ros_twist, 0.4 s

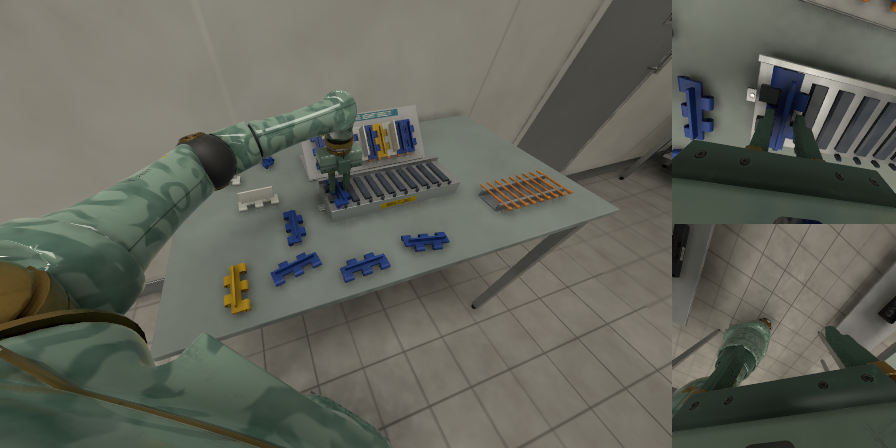R 383 -458 1100, 1 0 -100, 0 -100 0, 110. L 612 249 923, 1 -1 -100, 70 -72 1, 28. Base. Head 26 49. Camera 149 34 1338, 59 29 -75, 44 -90 0

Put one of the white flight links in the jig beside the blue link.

right_twist: {linear: {x: 0.000, y: 0.000, z: 0.000}, angular: {x: 0.00, y: 0.00, z: 0.00}}
right_gripper: {position: 0.110}
left_twist: {linear: {x: -0.024, y: 0.050, z: 0.085}, angular: {x: 0.00, y: 0.01, z: 0.34}}
left_gripper: {position: 0.028}
cmd_vel: {linear: {x: 0.000, y: 0.000}, angular: {z: 0.000}}
head: {pan: 0.00, tilt: 0.00}
